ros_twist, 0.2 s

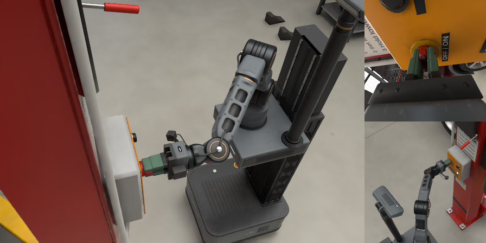R 582 354 390, 100 0 0, 0 0 -100, 12. Camera 669 844 1148, -22 -62 -76, -95 30 4

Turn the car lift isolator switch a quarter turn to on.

twist: {linear: {x: -0.001, y: 0.002, z: -0.001}, angular: {x: 0.00, y: 0.00, z: 0.00}}
gripper: {position: 0.038}
